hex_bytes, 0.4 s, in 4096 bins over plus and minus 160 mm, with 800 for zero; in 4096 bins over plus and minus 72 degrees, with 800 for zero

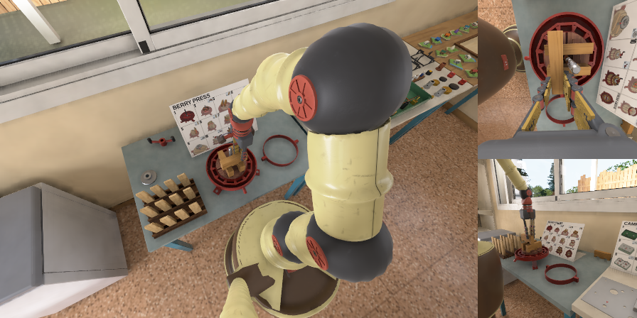R 11 736 419, 0 100 0, -46 0 89, 25. Base. Camera 1706, 0 88 47, 100 0 0

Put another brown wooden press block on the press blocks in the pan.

80C818876800800800FFF800800800
